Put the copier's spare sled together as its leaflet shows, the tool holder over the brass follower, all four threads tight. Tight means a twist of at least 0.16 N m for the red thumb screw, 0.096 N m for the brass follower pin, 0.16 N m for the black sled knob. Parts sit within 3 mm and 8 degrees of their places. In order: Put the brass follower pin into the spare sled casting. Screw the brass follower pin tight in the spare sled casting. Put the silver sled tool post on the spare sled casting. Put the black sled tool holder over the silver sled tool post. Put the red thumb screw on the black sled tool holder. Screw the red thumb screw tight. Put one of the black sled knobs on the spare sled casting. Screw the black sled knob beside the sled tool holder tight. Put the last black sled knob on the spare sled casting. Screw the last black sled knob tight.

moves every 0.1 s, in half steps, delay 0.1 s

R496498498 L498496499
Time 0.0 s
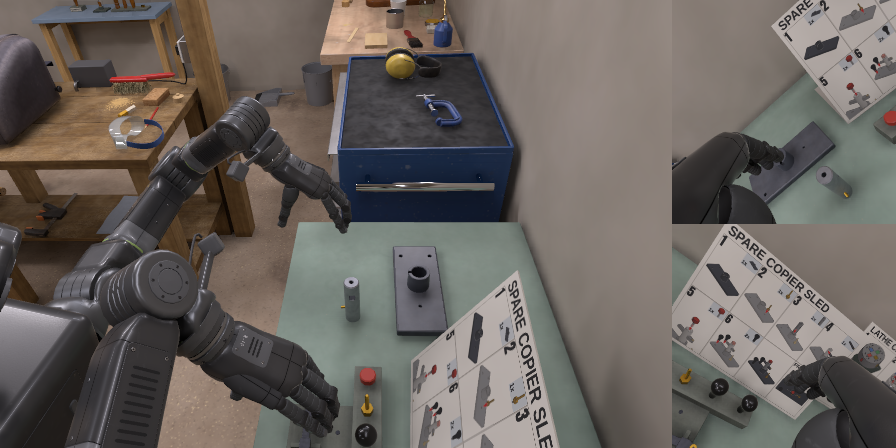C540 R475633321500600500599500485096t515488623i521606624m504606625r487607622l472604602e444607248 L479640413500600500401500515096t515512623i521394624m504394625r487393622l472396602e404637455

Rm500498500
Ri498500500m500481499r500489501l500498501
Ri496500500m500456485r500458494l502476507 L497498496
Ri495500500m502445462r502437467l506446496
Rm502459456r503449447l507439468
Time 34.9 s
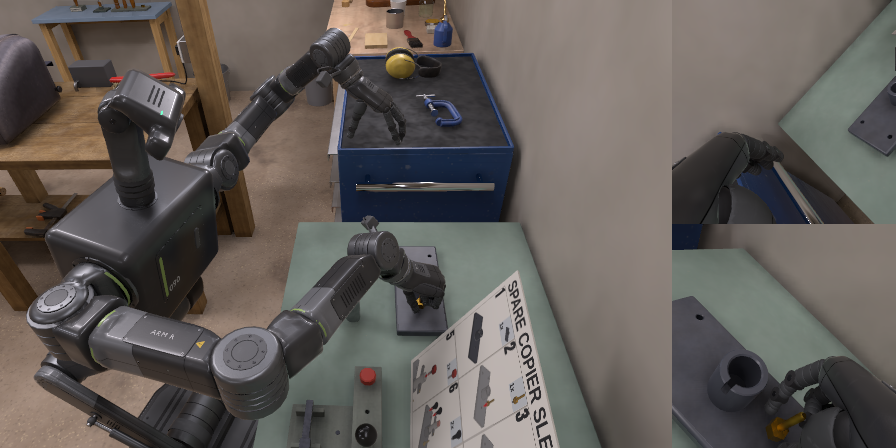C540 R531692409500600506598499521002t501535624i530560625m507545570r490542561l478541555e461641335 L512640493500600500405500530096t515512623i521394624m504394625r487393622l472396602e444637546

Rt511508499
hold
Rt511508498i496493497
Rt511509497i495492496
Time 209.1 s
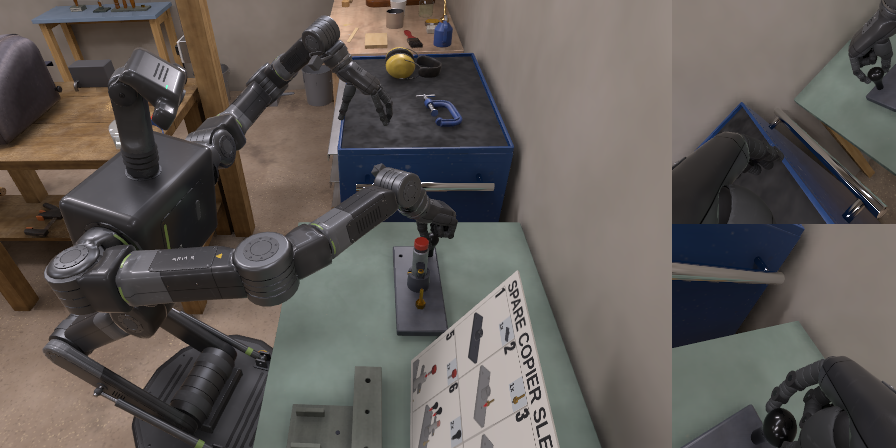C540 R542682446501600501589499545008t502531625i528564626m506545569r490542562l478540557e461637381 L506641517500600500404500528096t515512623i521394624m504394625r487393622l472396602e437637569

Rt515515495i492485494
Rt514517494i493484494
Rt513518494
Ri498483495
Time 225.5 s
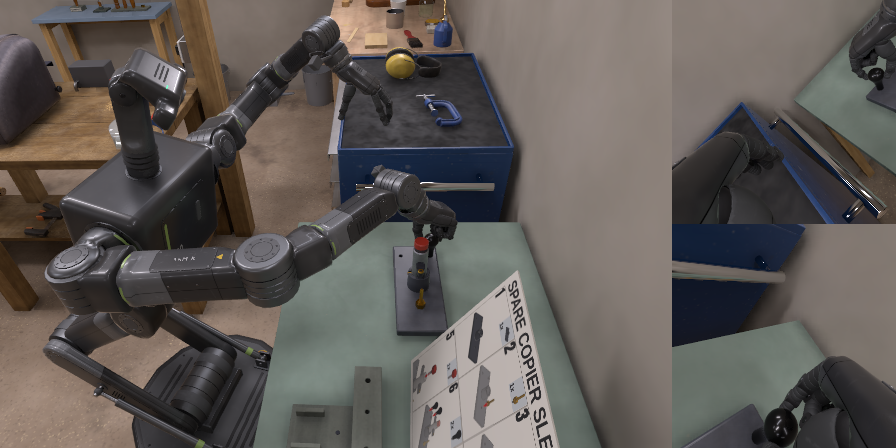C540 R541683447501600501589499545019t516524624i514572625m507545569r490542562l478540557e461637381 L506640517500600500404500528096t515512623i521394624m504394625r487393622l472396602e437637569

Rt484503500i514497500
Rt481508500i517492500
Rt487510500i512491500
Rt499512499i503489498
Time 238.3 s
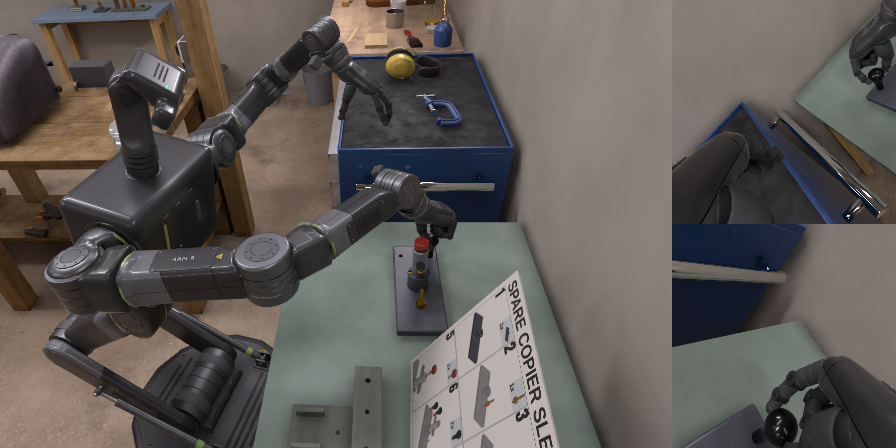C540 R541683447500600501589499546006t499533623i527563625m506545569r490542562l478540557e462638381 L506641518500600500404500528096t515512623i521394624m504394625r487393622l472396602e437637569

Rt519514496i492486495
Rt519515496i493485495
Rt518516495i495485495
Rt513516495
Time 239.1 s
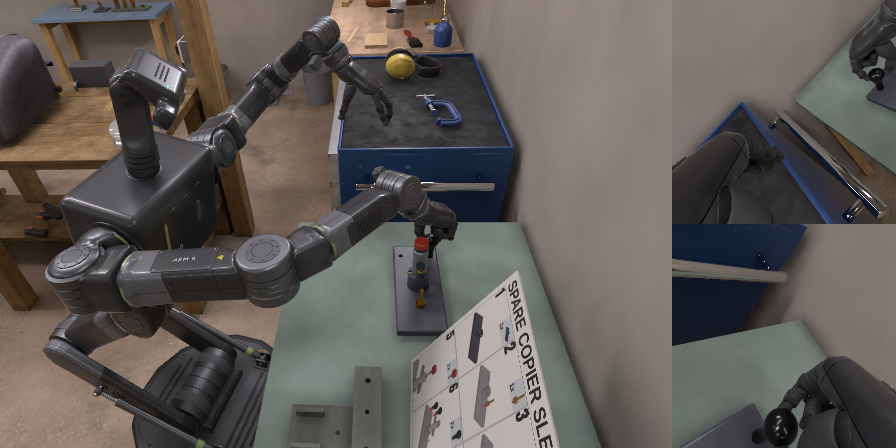C540 R542683446500600501589499546015t511527623i515570625m506545569r490542562l478540557e461638380 L506640517500600500404500528096t515512623i521394624m504394625r487393622l472396602e437637569

Rt502496500
Rt499498500
Ri501500500
Rt501500500i500499500
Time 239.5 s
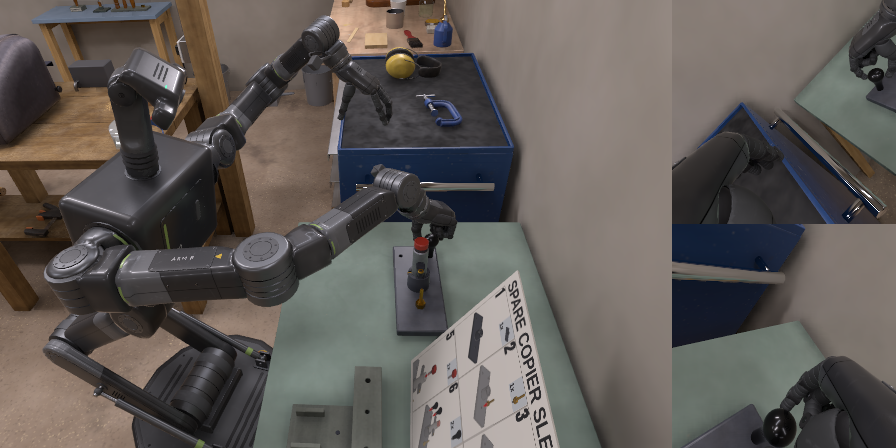C540 R541683447501600501589499545022t515522624i514574625m506545569r490542562l478540557e461637381 L506641517500600500404500528096t515512623i521394624m504394625r487393622l472396602e437637569

Rt500499500i500499500m500499504r500500502l500499501
Rt500499501i500499500m500499505l501499503
Rt499497501i500502500m500500502l501499503
R496482498t500495500i501503500m500500502r500500502
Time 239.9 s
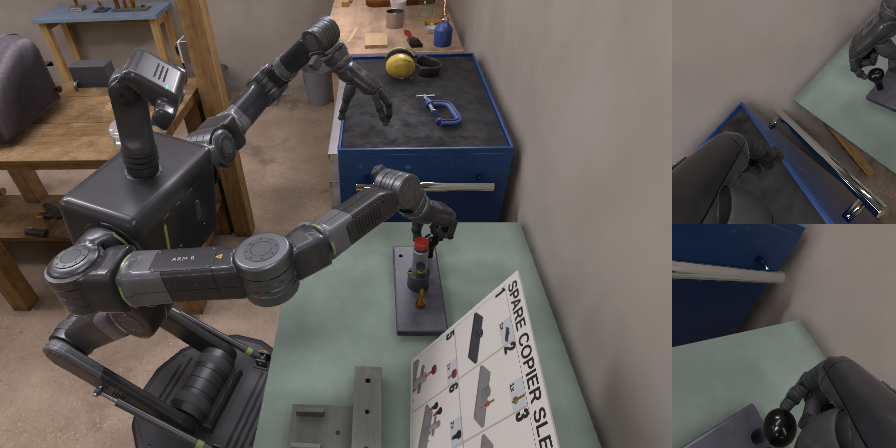C540 R541683447501600501589499545022t515521624i515573625m507544573r490542564l479539558e461637381 L506641517500600500404500528096t515512623i521394624m504394625r487393622l472396602e437637569

R496462498t500496500i500503500r500499501
R496438495500502500500r500499501
R496422491500504500500r500499501
R491412475500510500500
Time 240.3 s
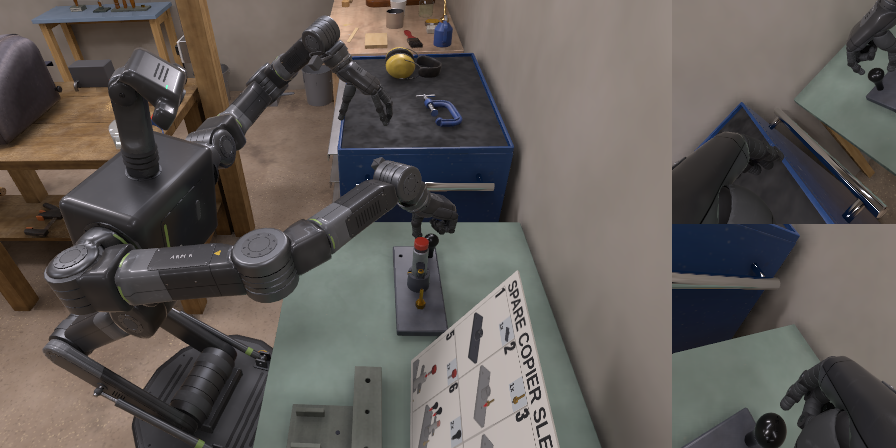C540 R541675446501600501590499544028t515517624i515576625m507544574r490541565l479539560e461632381 L506640517500600500404500528096t515512623i521394624m504394625r487393622l472396602e437637569

R482406452500514500500
R474414428500518500500
R469430412500518500500
R466448399500518500500
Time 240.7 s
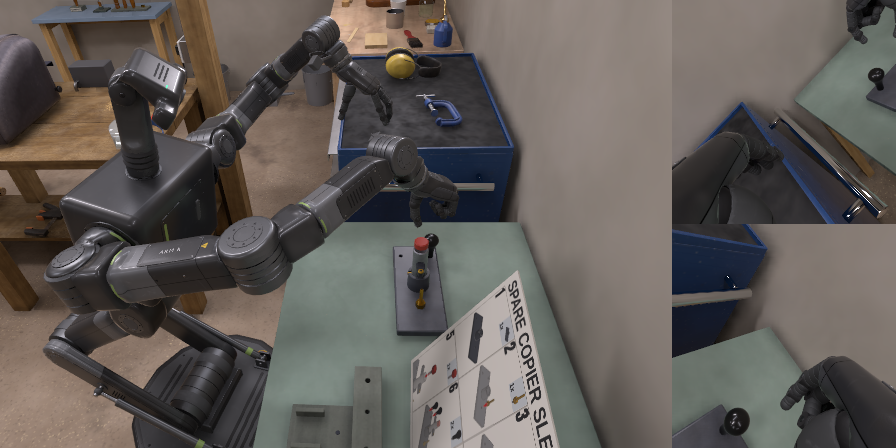C540 R538657436501600501594499535029t515516624i515577625m507544574r490541566l479539560e457622370 L506640517500600500404500528096t515512623i521394624m504394625r487393622l472396602e437637569

R464458396502518501500
R464468391501518503500
R462476390499518502500
R462484390499518502500
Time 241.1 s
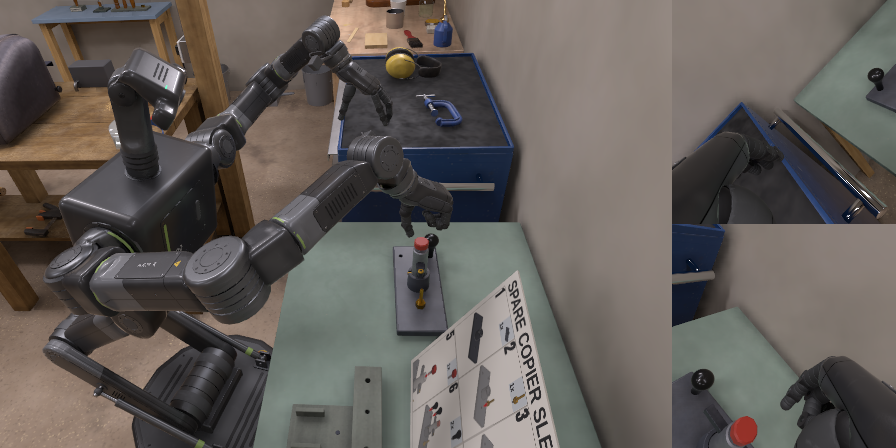C540 R531650414501600501597499523029t515516624i515577625m507544574r490541566l479539560e450618351 L506640517500600500404500528096t515512623i521394624m504394625r487393622l472396602e437637569

R462490390500516500500
R463496389499516502500
R463500389499518502500
R463502389499518502500
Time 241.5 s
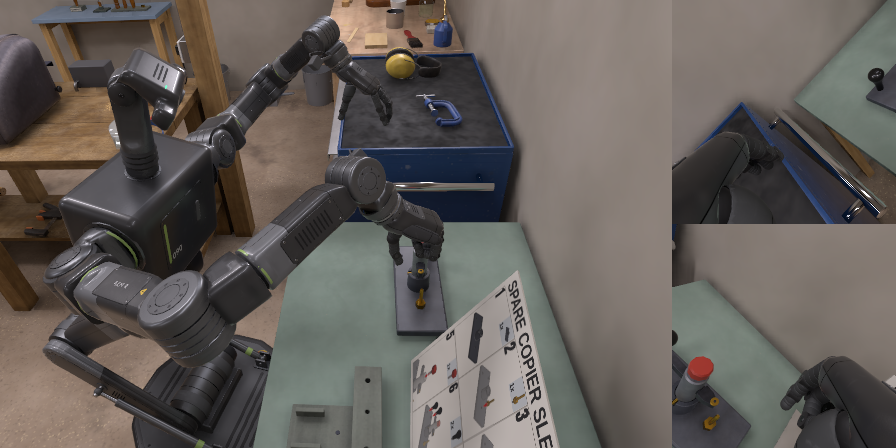C540 R524648392501600501599499511029t515516624i515577625m507544574r490541566l479539560e440619335 L506640517500600500404500528096t515512623i521394624m504394625r487393622l472396602e437637569

R461504388499518502500
R462508390500518500500
R462510390500518500500
R463514389499518502500
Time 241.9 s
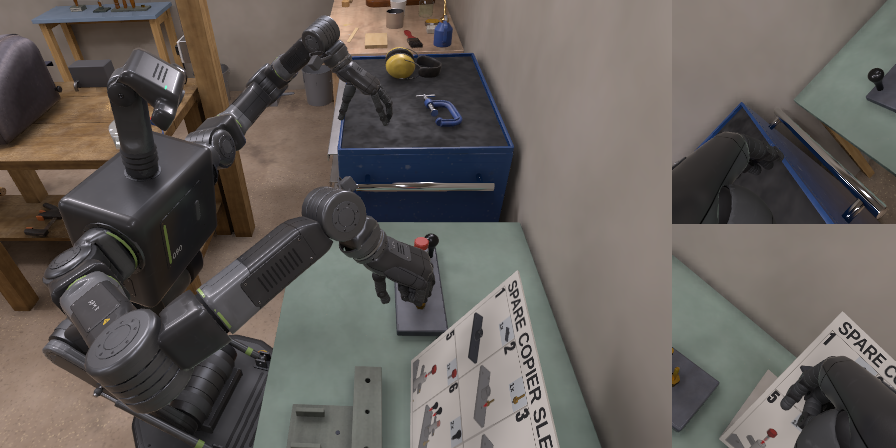C540 R517650369501600501600499498029t515516624i515577625m507544574r490541566l479539560e428622322 L506640517500600500404500528096t515512623i521394624m504394625r487393622l472396602e437637569

R464516391499518502500
R464520391499518502500
R464520391500518500500e439516462
R462524390500518500500e435516464
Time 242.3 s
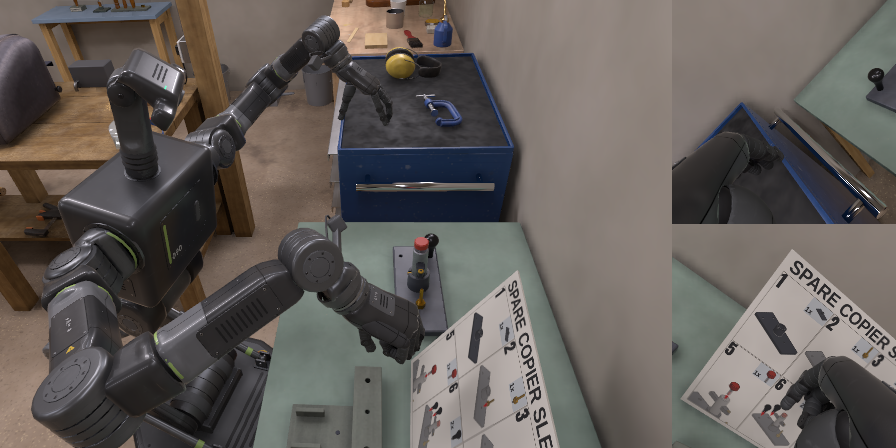C540 R509654347500600501599500485029t515516624i515577625m507544574r490541566l479539560e416626313 L506640517500600500404500528096t515512623i521394624m504394625r487393622l472396602e437638569

R463526393500518500500
R465530394500516500500
R467536398500516500500
R470538415499512502500
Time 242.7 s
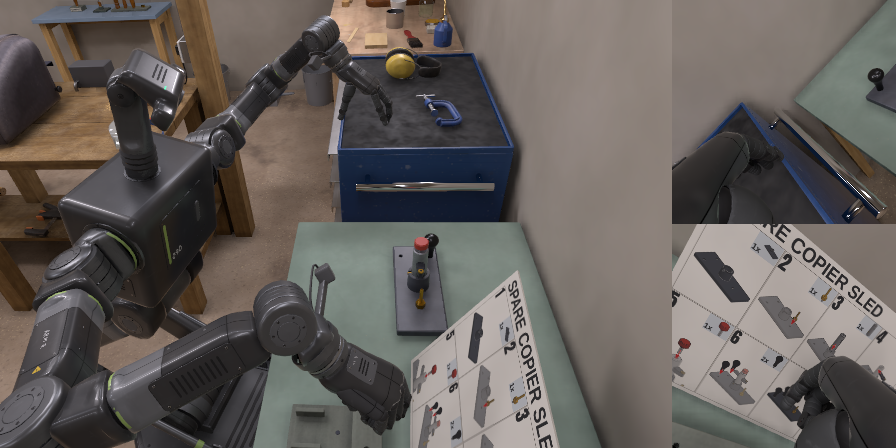C540 R502660325500600501596500473029t515516624i515577625m507544574r490541566l479539560e404631307 L506640517500600500404500528096t515512623i521394624m504394625r487393622l472396602e437637569

R478538439497506501500
R487526469498502499500
R495512488
hold
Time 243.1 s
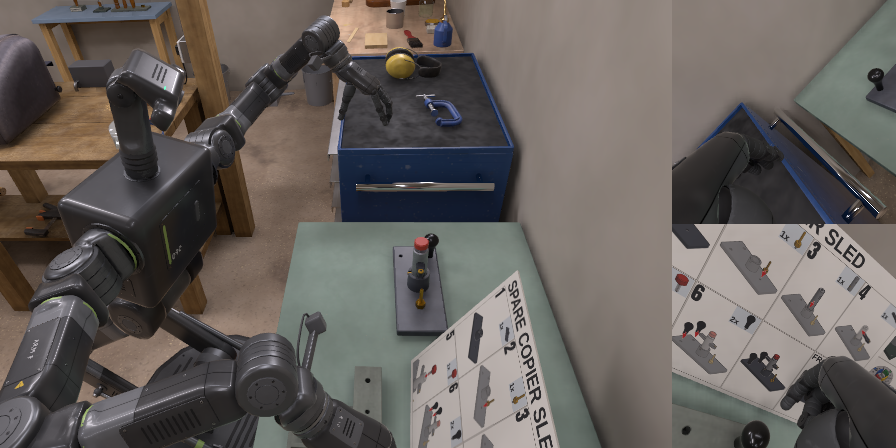C540 R499667314500600500595500469029t515516624i515577625m507544574r490541566l479539560e399634305 L506640517500600500404500528096t515512623i521394624m504394625r487393622l472396602e437637569

hold
hold
R500516500
R504534502
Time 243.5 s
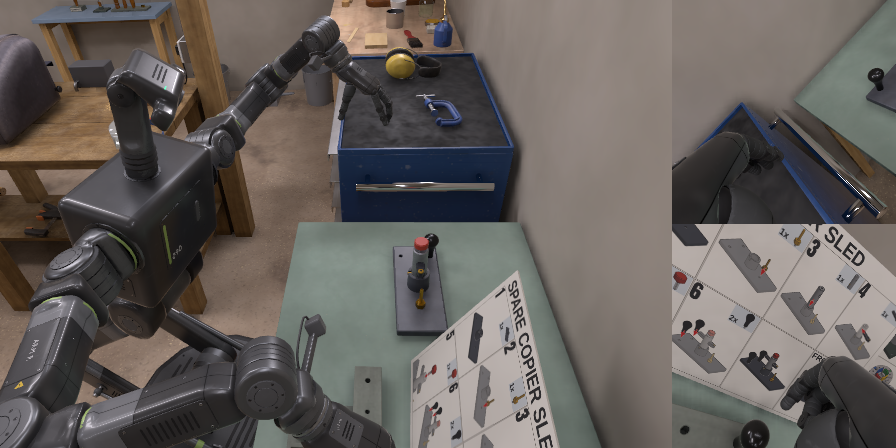C540 R499667314500600500595500469029t515516624i515577625m507544574r490541566l479539560e400634306 L506640517500600500404500528096t515512623i521394624m504394625r487393622l472396602e437637569

R501548503
R499546502
R498538499500500500500
R498526499
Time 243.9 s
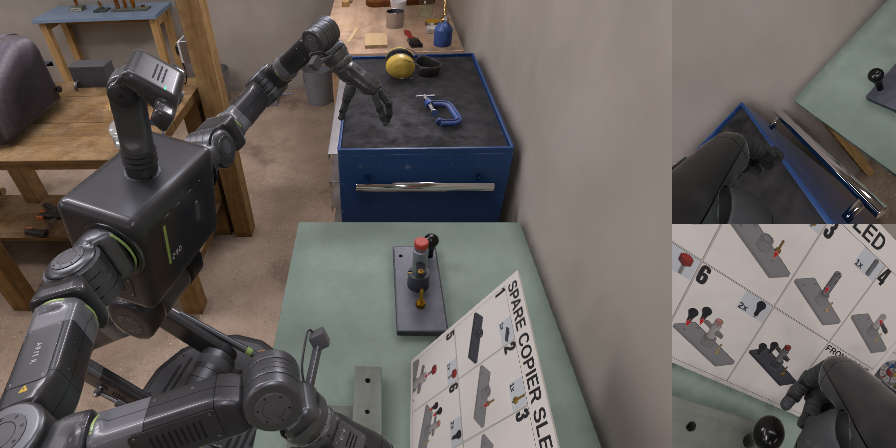C540 R499677315500600500595500469029t515516624i515577625m507544574r490541566l479539560e399637305 L506640517500600500404500528096t515512623i521394624m504394625r487393622l472396602e437637569

R497512501
R497504501
hold
hold
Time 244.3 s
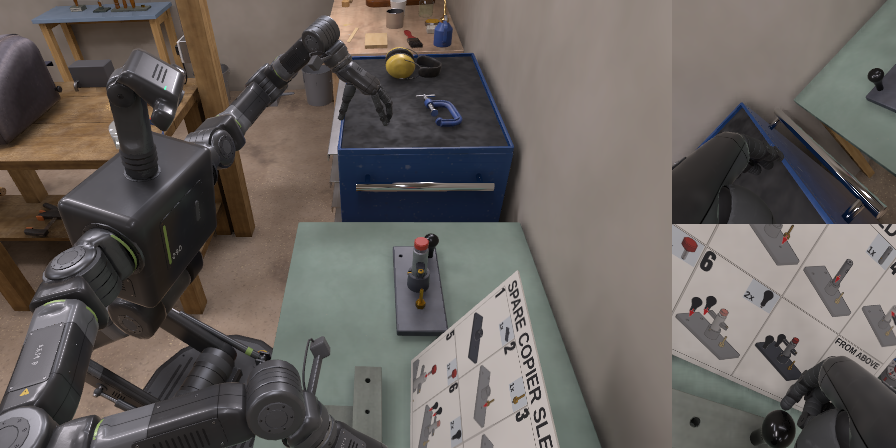C540 R499679315500600500595500469029t515516624i515577625m507544574r490541566l479539560e399638305 L506640517500600500404500528096t515512623i521394624m504394625r487393622l472396602e437637569

hold
Rt500505500i500495500
hold
Rt500505500
Rt500504500i500495500
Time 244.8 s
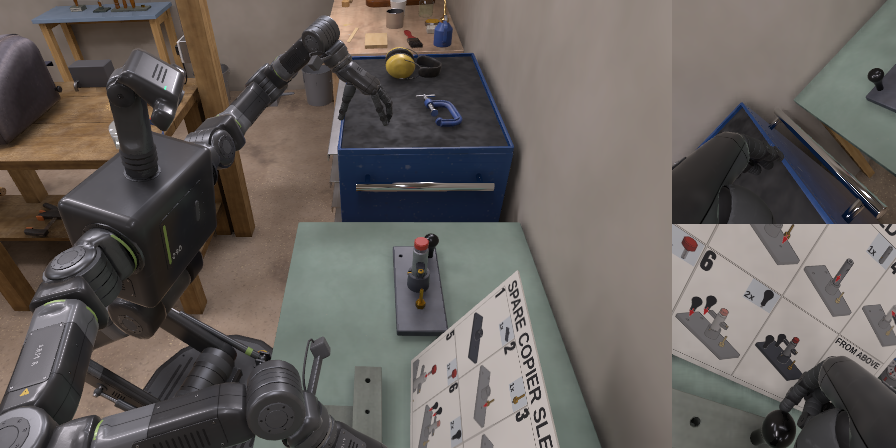C540 R499679315500600500595500469022t515521624i515572625m507544574r490541566l479539560e399638305 L506640517500600500404500528096t515512623i521394624m504394625r487393622l472396602e437637569

Rt500504500
Rt500504500i500495500
Rt500501500i500499500
Rt500506499i501493499m500500499r500500499l500500499
Rt501513497i502487497m500500497r500500497l500500497
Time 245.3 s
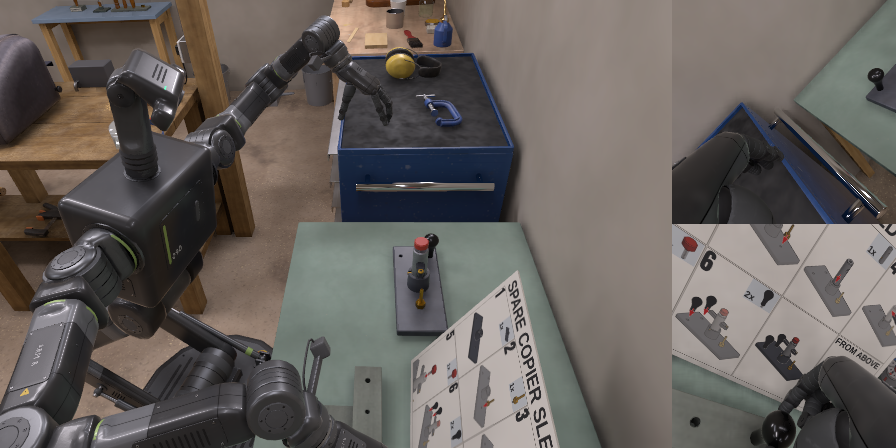C540 R499679315500600500595500469018t515523625i515570626m507544574r490541565l479539560e399638305 L506640517500600500404500528096t515512623i521394624m504394625r487393622l472396602e437637569

Rt501517495i502483495
R497486501t501516496m500500497r500500497l501500497
R497466505t501517496i502483495m500500497r500500497l501501497
R494452524500496500500m500500497e501476503
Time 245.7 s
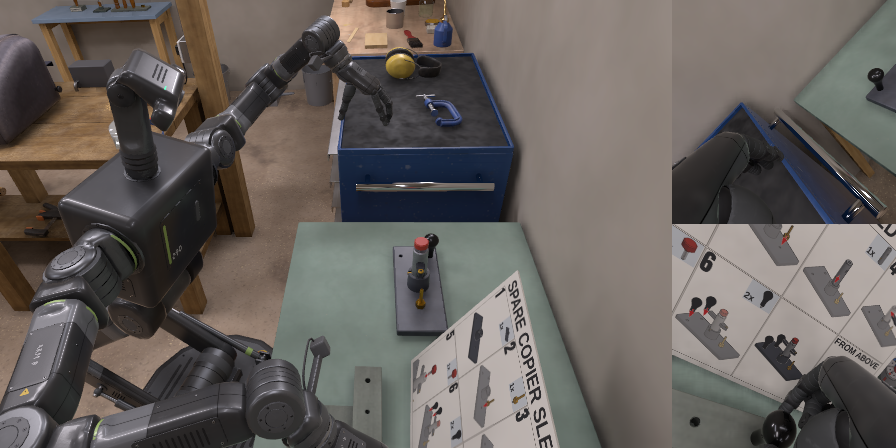C540 R499677315500600500595500469016t515525624i515568625m507544570r490540562l479539556e399637305 L506640517500600500404500528096t515512623i521394624m504394625r487393622l472396602e437637569

R488452557500490500500m500500497r500500497l500500498e503474504
R485462587500486500500m500500497l500500498e509480505
R485472603500484500500m500500497r500501497l500500498
R490478607502482501500
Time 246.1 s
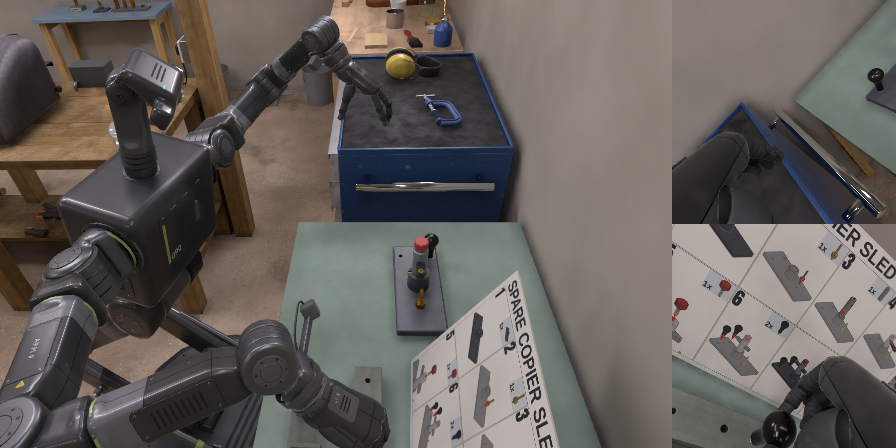C540 R497669330500600500597500477015t515525624i515568625m507544566r491541558l479540553e401633306 L506641517500600500404500528096t515512623i521394624m504394625r487393622l472396602e437637569

R492480611502480501500m500500497l500501498
R497484611500482500500m500501498r499501499
R499488610500482500500
R503490612500480500500
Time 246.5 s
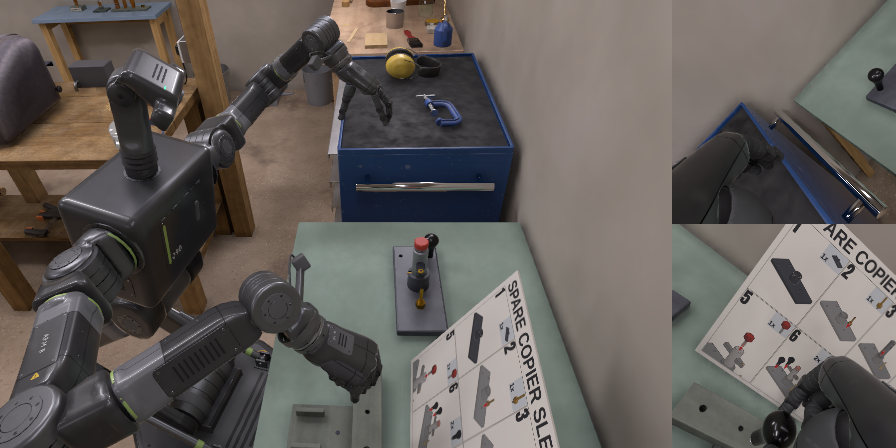C540 R497666353500600500599500490016t515525624i515568625m507544563r490542557l478541551e409630309 L506640517500600500404500528096t515512623i521394624m504394625r487393622l472396602e437637569

R506490611502480501500m500501499r500501499l500501499e559480530
R508492610502482501500e562476537
R511494609500482500500
R515494609500480500500
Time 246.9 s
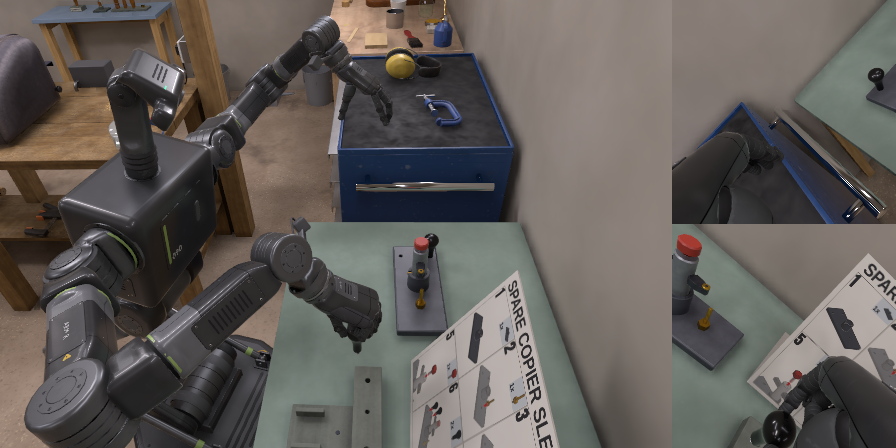C540 R499665376499600500600501503016t515525624i515568625m507545563r490543556l478542551e422626316 L506640517500600500404500528096t515512623i521394624m504394625r487393622l472396602e437637569

R518496608501480498500
R521498608503482499500
R524500607500482500500
R528500607500482500500
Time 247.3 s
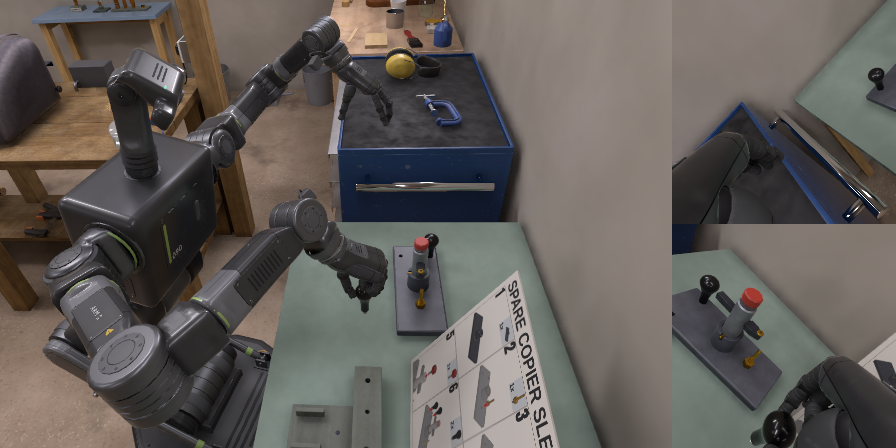C540 R504665398499600500599501517016t515525624i515568625m507545562r490543556l478542550e436625328 L506641517500600500404500528096t515512623i521394624m504394625r487393622l472396602e437637569

R531502606501480498500
R533504605501480498500e557496577
R536504600501482498500
R539508599501482498500
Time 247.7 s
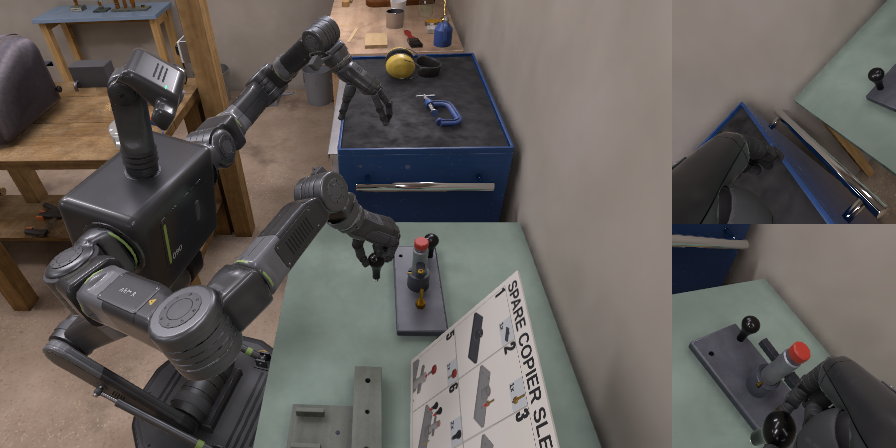C540 R511666420499600499595501530016t515525624i515568625m507545562r490543556l478542550e448624344 L506641517500600500404500528096t515512623i521394624m504394625r487393622l472396602e437637569

R542512598501482498500
R544518597501482498500
R547524592501482498500
R541532573501486498500
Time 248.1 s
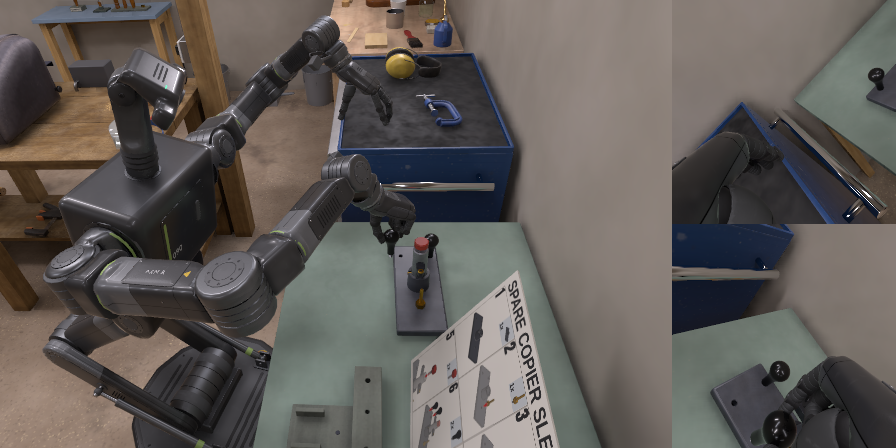C540 R520670440499600499591501542016t515525624i515568625m507545562r490543556l478542550e457627362 L506640518500600500404500528096t515512623i521394624m504394625r487393622l472396602e437637569

R529538549
R517530524501498498500
R505514507
hold
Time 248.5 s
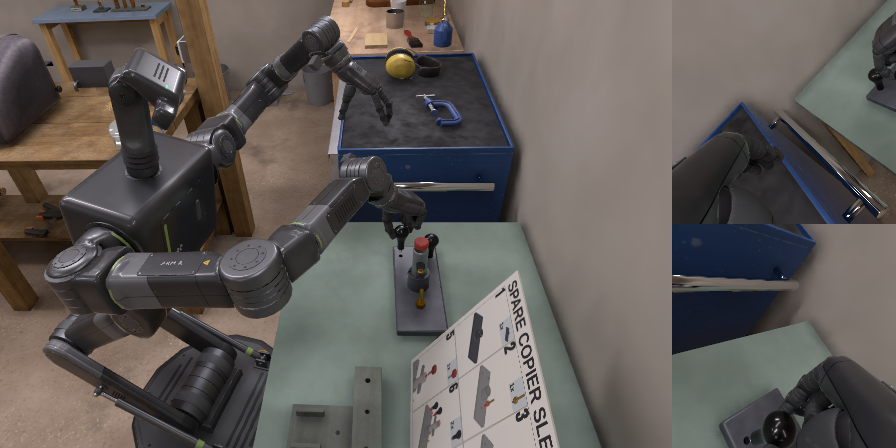C540 R525676448499600499589501545016t515525624i515568625m507545562r490543556l478542550e460631370 L506641517500600500404500528096t515512623i521394624m504394625r487393622l472396602e437637569

hold
hold
R498498499
R498502499
R496506498
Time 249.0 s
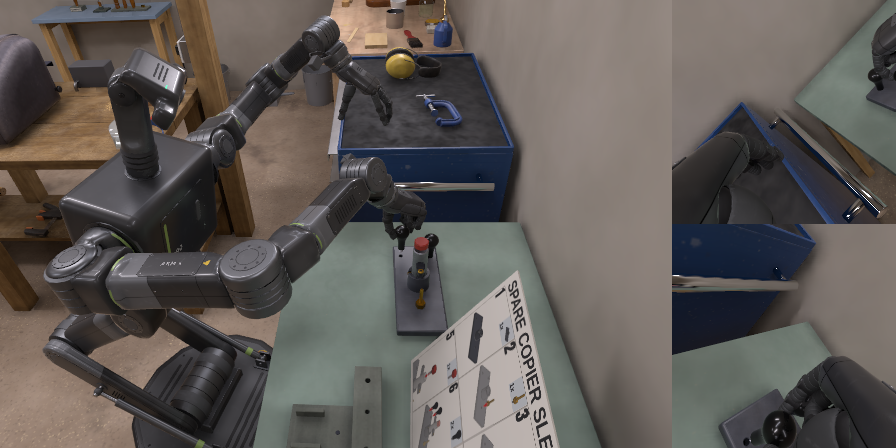C540 R525677448500600500589500545016t515525624i515568625m507545562r490543556l478542550e460632370 L506640517500600500404500528096t515512623i521394624m504394625r487393622l472396602e437637569

R496508498
R496508498
R496508498
R496508498
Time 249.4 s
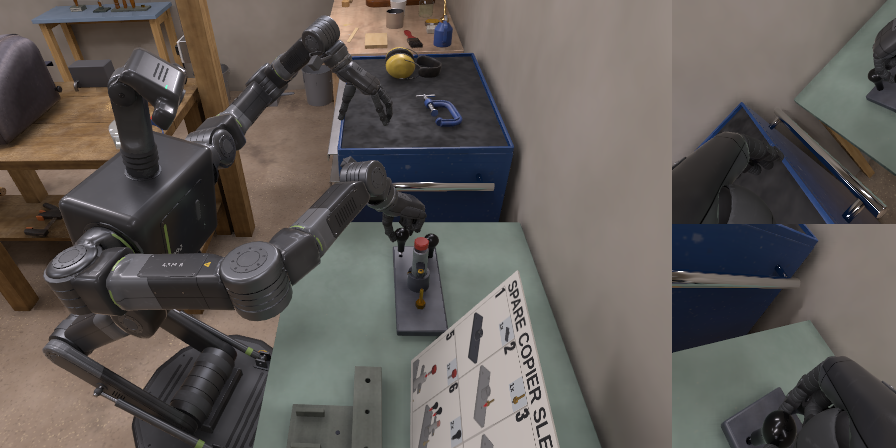C540 R525679448500600500589500545016t515525624i515568625m507545562r490543556l478542550e460633370 L506640517500600500404500528096t515512623i521394624m504394625r487393622l472396602e437637569

R496508498
R498508499t500517496
R498508499
R498508499
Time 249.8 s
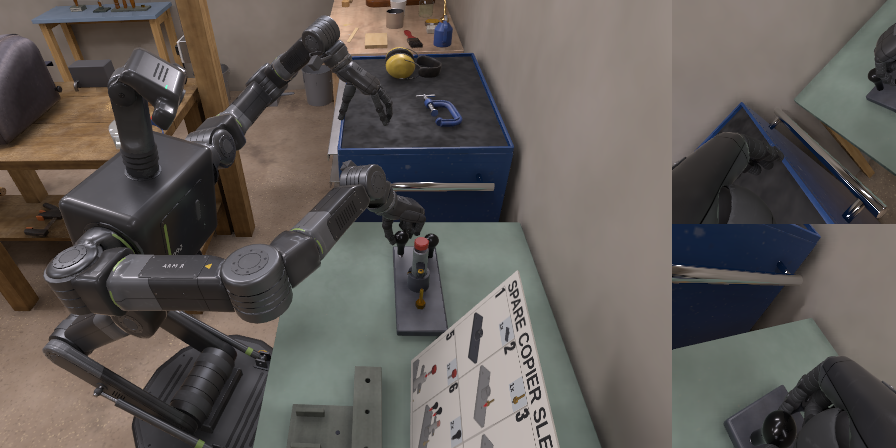C540 R525681448500600500589500545016t515525624i515568625m507545562r490543556l478542550e460634369 L506640517500600500404500528096t515512623i521394624m504394625r487393622l472396602e437637569

hold
hold
R498498499
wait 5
R496498498t501511497i502489497m500500501r500500501l500500501
Rt500497500i500503500m500500502r500499502
Rt498495500i501505500m500500503l500499502
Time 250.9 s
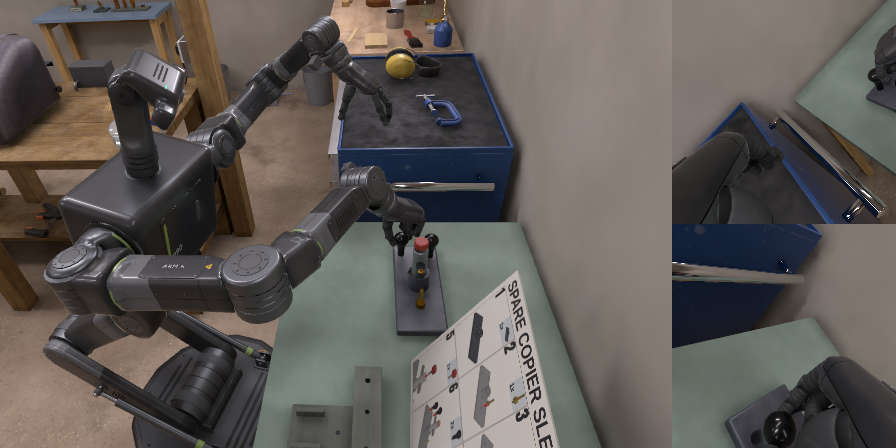C540 R525682448500600500589500545016t515525624i515568625m507545563r490543556l478542551e460634369 L506641517500600500404500528096t515512623i521394624m504394625r487393622l472396602e437637569

Rt493497500i507503500r500499502l501499502
Rt486502500i514498500m500500502r500500502
Rt483507500i516493500m500499502r500500502l501500502
Rt488509500i512491500r500500502
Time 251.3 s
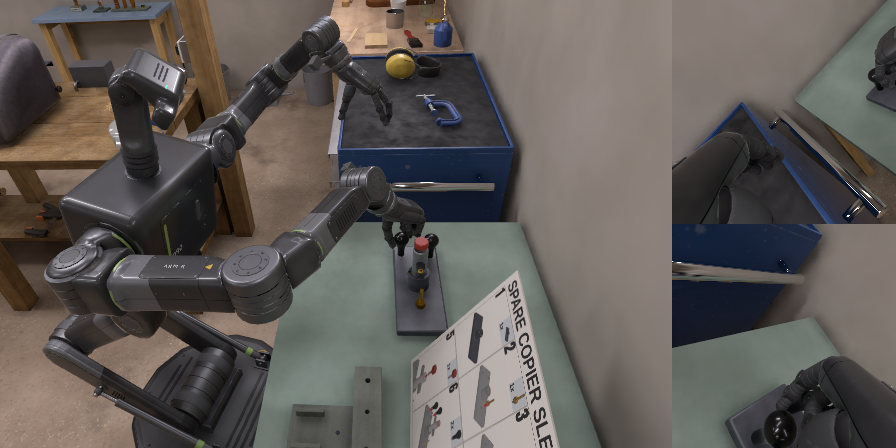C540 R525682448500600500589500545020t504523624i525570625m507545566r490542559l478541553e460634369 L506640517500600500404500528096t515512623i521394624m504394625r487393622l472396602e437637569

Rt498511500i503489499m500500502
Rt508515500i494486497
Rt513517498i490483494r500500501
Rt516512499i492487495l500500501
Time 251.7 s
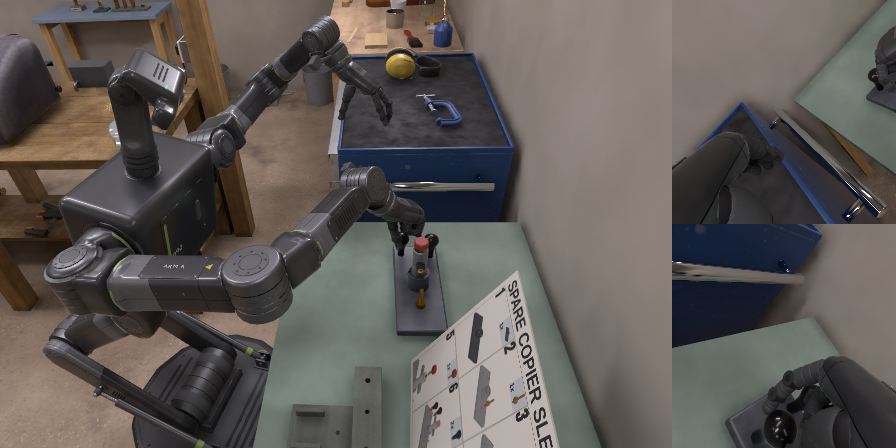C540 R525682448500600500589500545005t498532625i531560625m507545568r490542561l479541554e460634369 L506640517500600500404500528096t515512623i521394624m504394625r487393622l472396602e437637569

R499496497
Rt516511498i492487495m500500501
R498496499t515513497i491487494
Rt515514496i491486494
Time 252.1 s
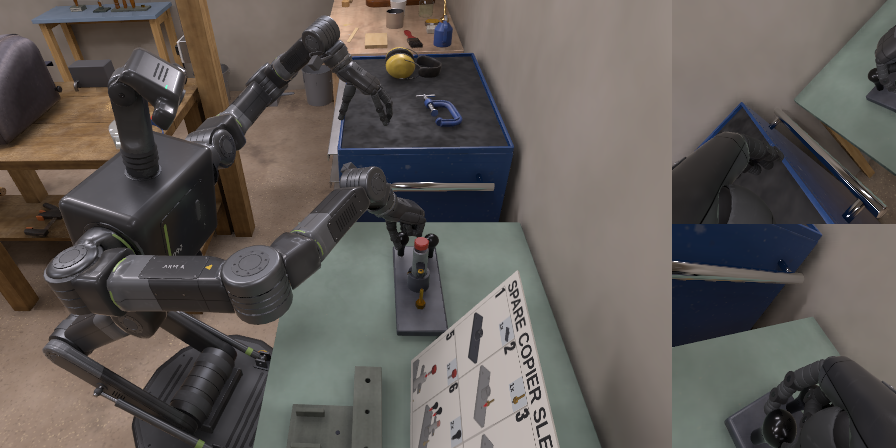C540 R525682447500600500589500545009t503529625i529562625m507545569r490542561l478541555e460634369 L506641517500600500404500528096t515512623i521394624m504394625r487393622l472396602e437637569

Rt514516495i492485494
Rt513517494i493485494
Rt512518494
Rt510519494i497483494r500500501
